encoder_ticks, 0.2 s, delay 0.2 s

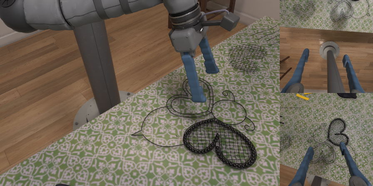R joints 61 18 -60 76 79 -99 58, 685 -70 871, 33 12 -94, 34 -94 0, 97. L joints 95 32 -86 119 -121 115 -141, 409 77 1026, 0 0 -100, -18 -98 0, 124. Camera 913 -454 1280, -55 43 -71, 67 74 -8
2746,2247,1363,2909,2944,918,2709,97,3133,2409,1072,3406,675,3356,449,124

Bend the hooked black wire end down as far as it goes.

2751,2269,1366,2959,2982,875,2749,124,3133,2409,1071,3406,675,3356,449,124
